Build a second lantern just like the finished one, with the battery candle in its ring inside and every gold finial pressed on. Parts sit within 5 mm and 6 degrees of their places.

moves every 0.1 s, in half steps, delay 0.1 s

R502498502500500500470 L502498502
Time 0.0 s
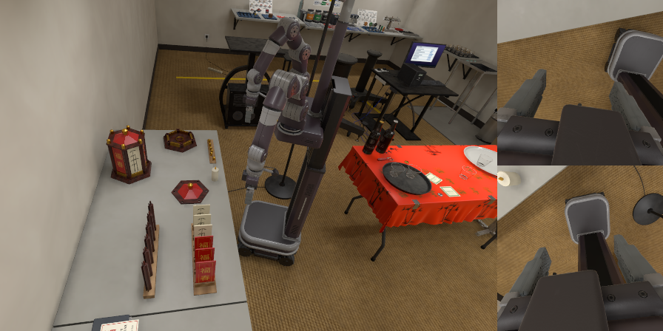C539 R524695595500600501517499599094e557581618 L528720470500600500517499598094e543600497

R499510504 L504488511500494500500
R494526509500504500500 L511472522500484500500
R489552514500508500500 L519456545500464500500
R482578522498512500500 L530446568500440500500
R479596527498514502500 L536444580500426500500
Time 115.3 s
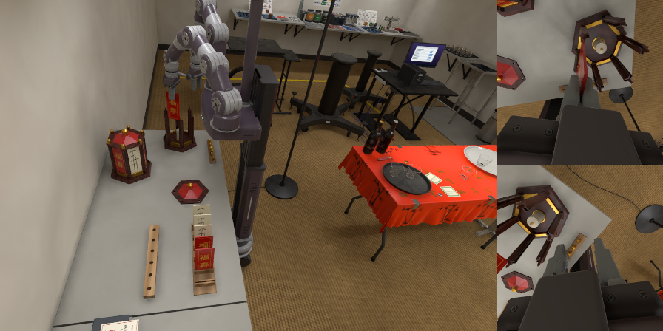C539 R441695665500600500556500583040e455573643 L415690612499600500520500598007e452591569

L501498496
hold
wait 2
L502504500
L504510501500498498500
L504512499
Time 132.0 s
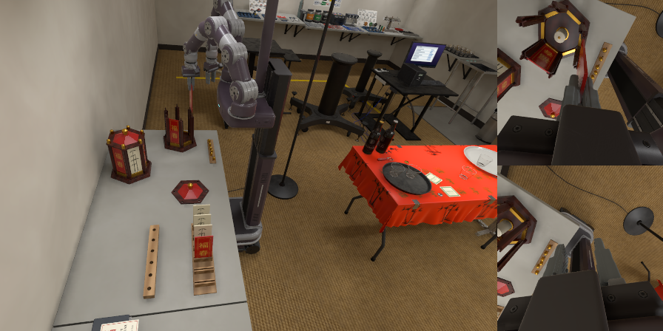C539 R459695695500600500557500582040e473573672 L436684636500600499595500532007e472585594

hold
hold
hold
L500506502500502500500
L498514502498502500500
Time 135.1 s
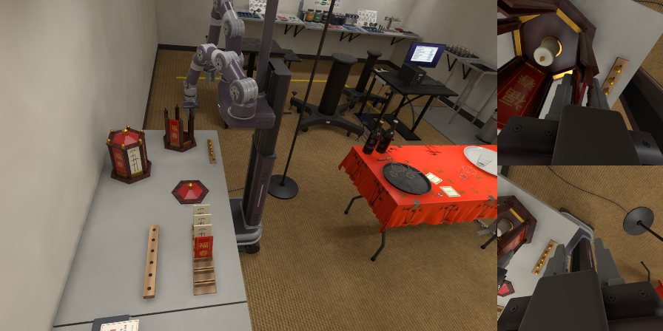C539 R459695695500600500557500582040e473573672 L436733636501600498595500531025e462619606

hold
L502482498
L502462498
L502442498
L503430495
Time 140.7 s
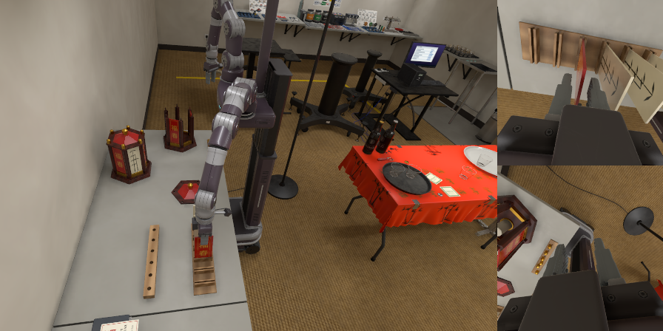C539 R459695694500600500557500582040e473573673 L484741420500600500482500598025e494638471

L500512502
hold
L502498502
L502498502500500502474
hold
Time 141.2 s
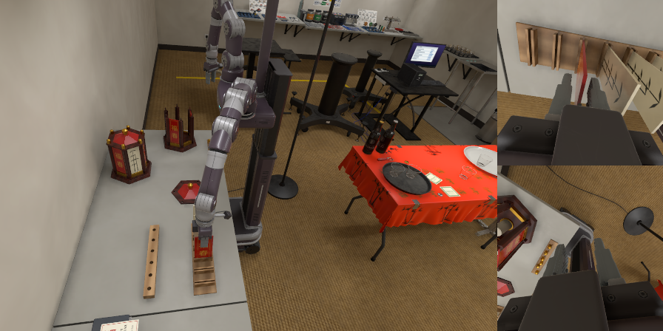C539 R459695694500600500557500582040e473573673 L485743420500600500482500598024e495640471

hold
hold
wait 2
L500480502
L500460502
L498440502
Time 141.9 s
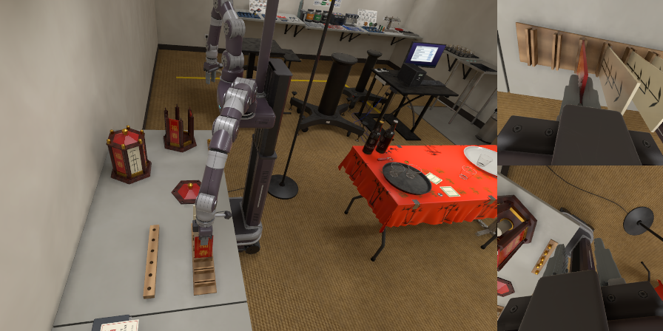C539 R459695694500600500557500582040e473573673 L485741420500600500482500598007e495635471

L499424504
L498400509
L496380513
L495374517502498500500
L494378522
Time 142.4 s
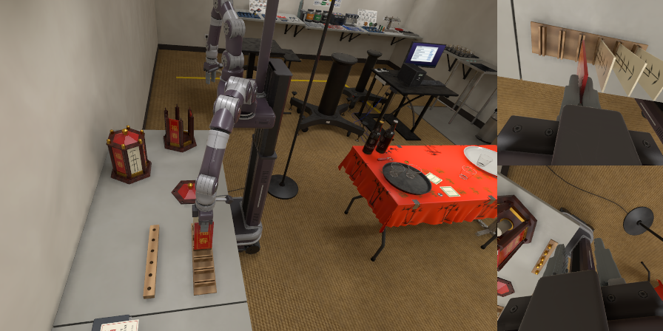C539 R459695694500600500557500582040e473573673 L484716421499600499481501598007e495611475

L490400531
L484424544502498500500
L473454571502496500500
L462474597502494500500
L455486613502492500500
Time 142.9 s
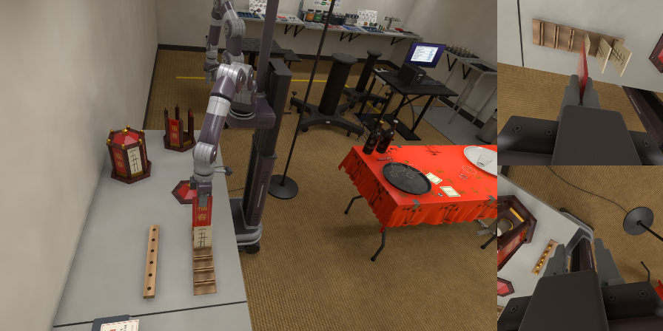C539 R460695694500600500557500582040e473573672 L479695434500600499479501598007e492591488

L454488619502490500500
L455490621502490500500
L457492621504488499500
L456492619504488501500
L454492619502488502500
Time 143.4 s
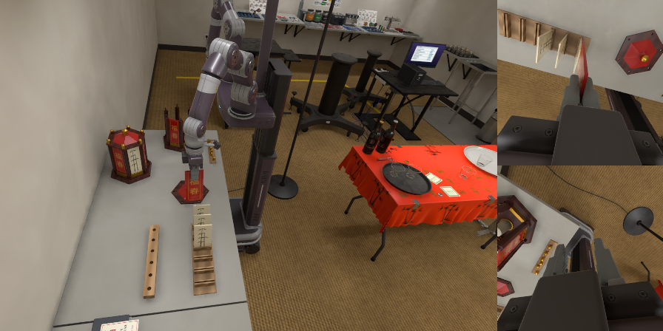C539 R459695695500600500557500582040e473573672 L466693466501600499469501595007e485578505

L454490619502488502500
L454490619502488502500
L454492619504486501500
L454492619504486501500
L456492619504488501500
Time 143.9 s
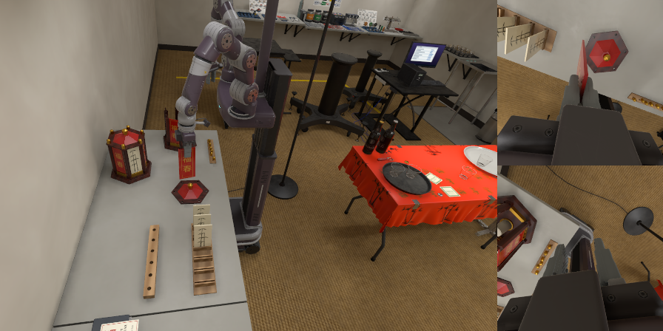C539 R459695695500600500557500582040e473573672 L454691498500600499458501591007e479572523

L454492617502488502500
L454490619502486502500
L457490621504486501500
L456492619504488501500
L454492619504488501500
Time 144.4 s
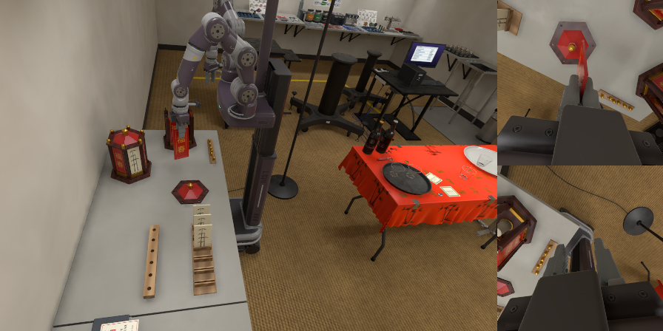C539 R459695695500600500557500582040e473573672 L441689530500600498447502585007e474570541

L454490619504490501500
L454490617504490499500
L454492617504490499500
L456492619504490501500
L459490612504492501500
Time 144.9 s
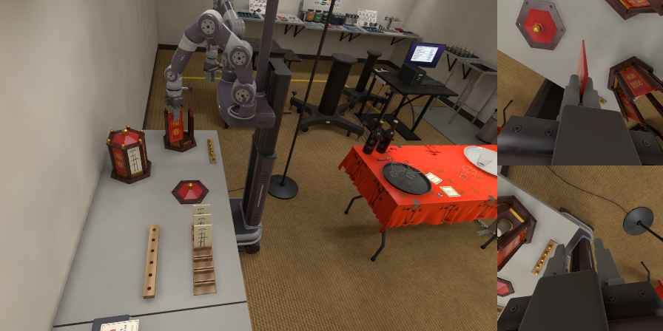C539 R459695695500600500557500582040e473573672 L429687561501600499439502579007e468573557

L463492601504494501500
L470494577502496502500
L483496548
L492496522
L499498506
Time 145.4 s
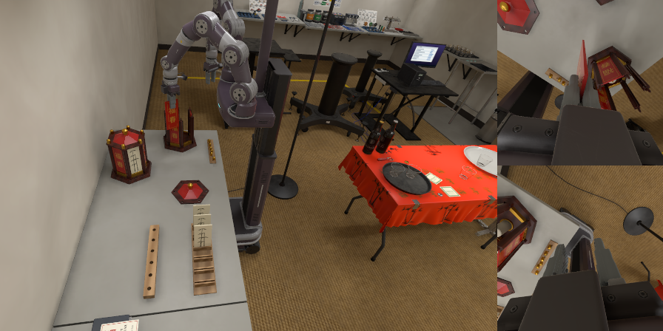C539 R459695695500600500557500582040e473573672 L420685582500600499435501576007e465576566

hold
hold
hold
hold
L502498498
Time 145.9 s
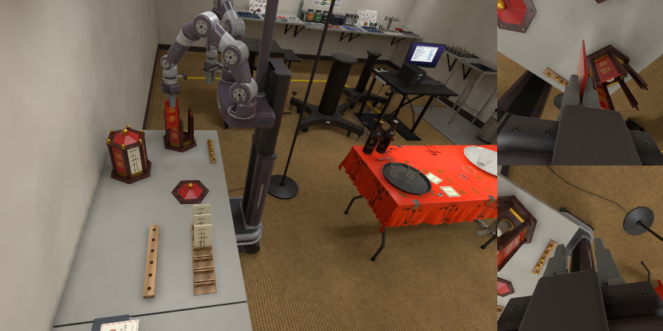C539 R459695695500600500557500582040e473573673 L420685583500600500435500576007e464576566

hold
L503498495
hold
hold
hold
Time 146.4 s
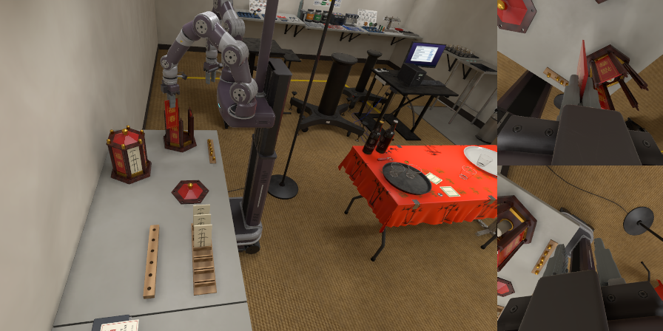C539 R459695695500600500557500582040e473573672 L420685582500600500435500576007e465576566

B502496500
B508485501
B515471502
B519463503
B519463503
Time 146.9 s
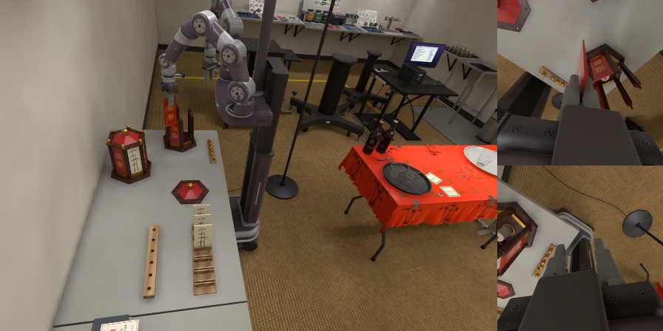C539 R452695703500600500556500583040e466573682 L414685590500600500435500576007e457576575

B514472502
B507486501
hold
hold
hold
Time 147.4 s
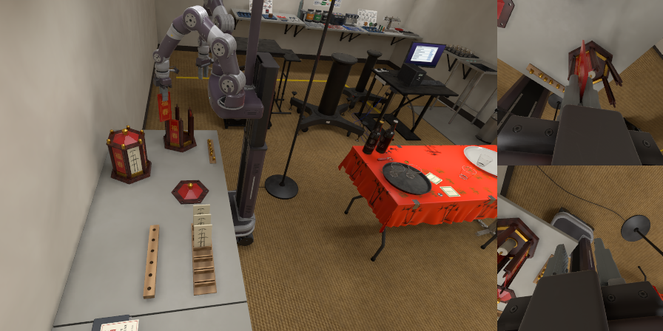C539 R447695709500600500556500583040e461573687 L409685596500600500435500576007e453576581

hold
hold
hold
hold
hold
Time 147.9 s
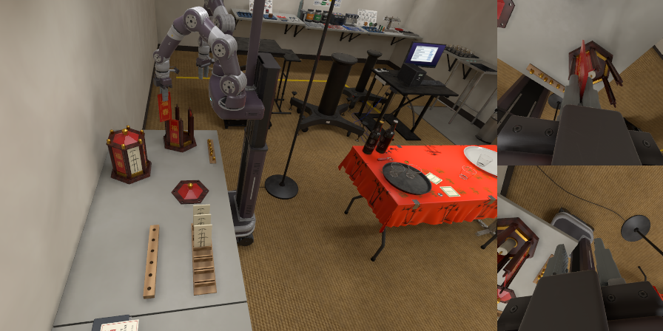C539 R445696711500600500556500583040e460573688 L407685598500600499435501576007e452576581

hold
L503484516
L499472545500498500500
L496472580500494500500
L495480607502490500500
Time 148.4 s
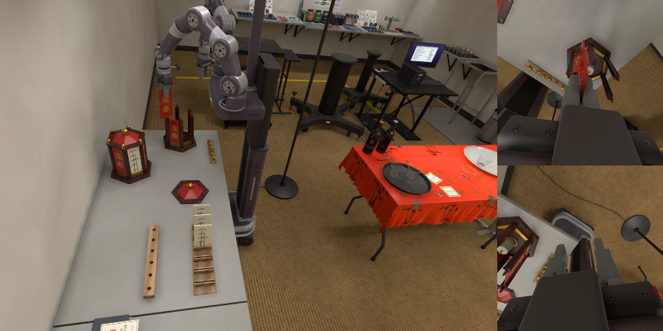C539 R446695710500600500556500583040e460573688 L408681607500600499433501574007e454576585

L495490619502488500500
L495496621500488502500
L497504611500490502500
L498510592502492502500
L498514564
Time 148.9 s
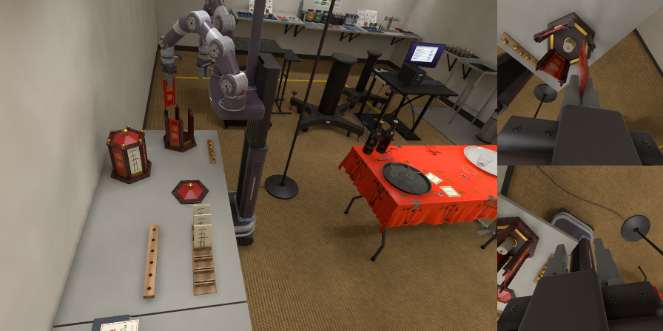C539 R446695710500600500556500583040e460573688 L406681637500600498426501567007e451585602

L499516535502498502500
L500512512
hold
hold
hold
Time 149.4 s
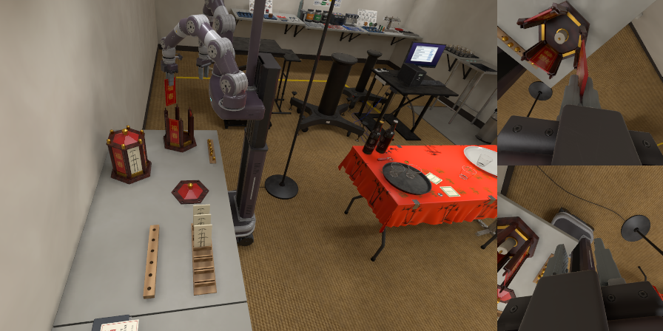C539 R446695710500600500556500583040e460573688 L405684642499600499425500566007e451588605

L502508500
L502520502498500500500
L502528500
L502528500
L502522498
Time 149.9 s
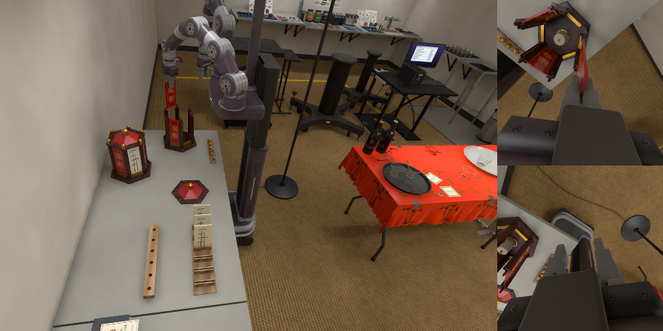C539 R446695710500600500556500583040e460573688 L405689642499600498425501566007e449591606

L502512498
L502510498
L502510498
hold
hold
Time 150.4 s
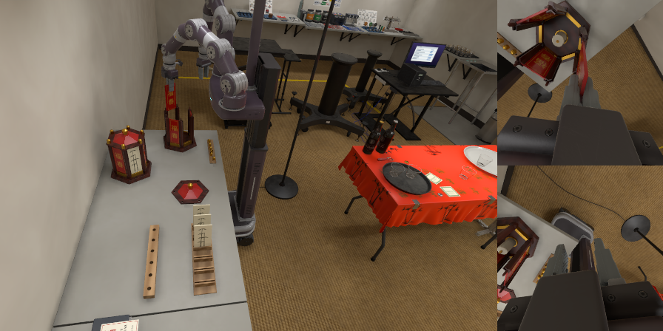C539 R446695710500600500556500583040e460573688 L405693642499600498425500566007e448593607

hold
L502518500
L502540500
L502564498
L502580498
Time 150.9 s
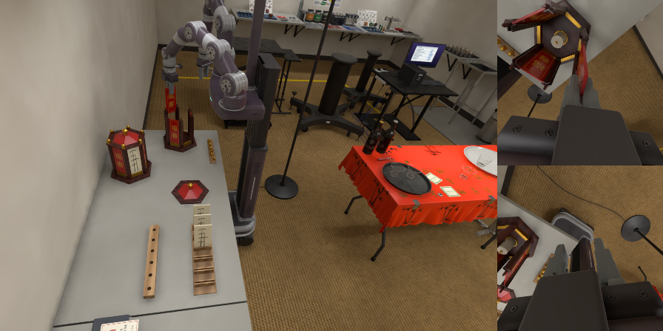C539 R446695710500600500556500583040e460573688 L405701642499600498425501566007e446599609

L502588498
L502590498
L502588498
L502580498
L502564498
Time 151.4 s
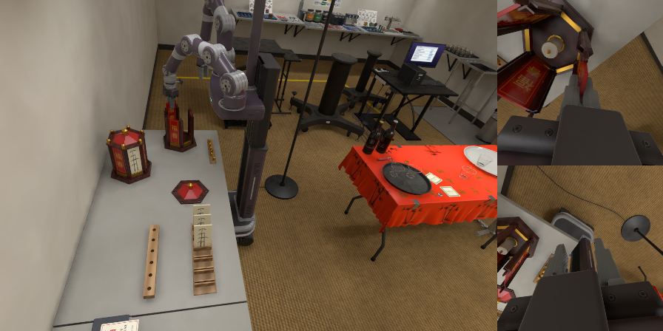C539 R446695710500600500556500583040e460573688 L405725642500600498425501566007e441616613

L502544498
L504530497
L502520498500500500518
L502510498
hold
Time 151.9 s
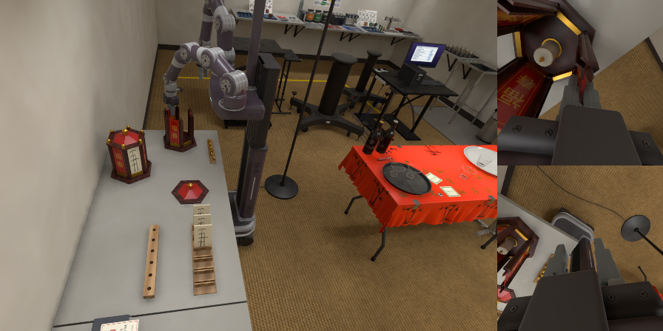C539 R446695710500600500556500583040e460573688 L405734642500600498425501566025e440623614

hold
hold
hold
hold
Re501500504 L502498500e505506497
Re499500504 Le511512492
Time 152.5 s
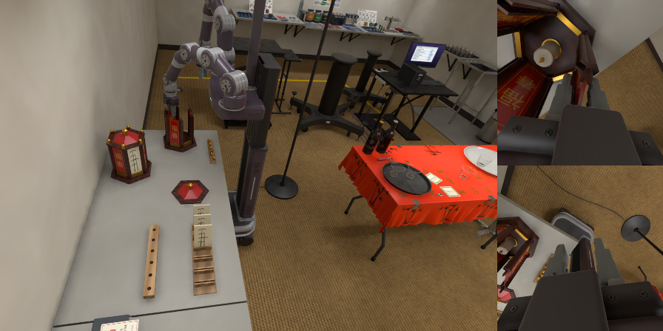C539 R446695710500600500556500583040e460573688 L405734642500600498425501566025e441623613

Re499500504 Le511514492
L502492498
Re499500504 L502474498e509488492
L504456497
L504438497
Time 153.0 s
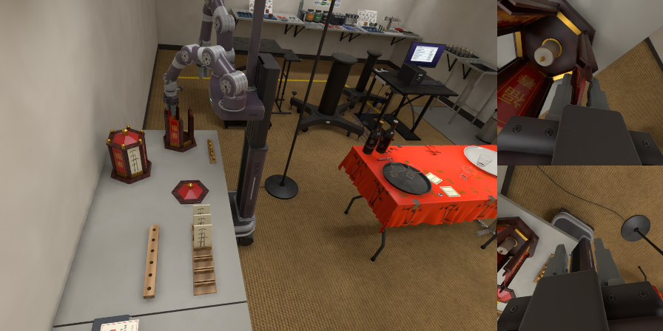C539 R446695710500600500556500583040e460573689 L405730642499600498425501566025e443621611

L505428493
L509428482500502500500
L517442462500504498500
L529464429502504498500
L538484403502506498500
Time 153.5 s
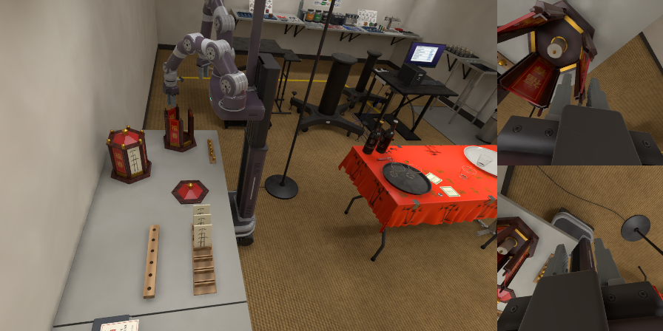C539 R446695710500600500556500583040e460573689 L408714636499600499426500568025e447605604

L543494387500508498500
L548498380500510498500
L549500378498510498500
L547502378498512498500
L547504378498512498500
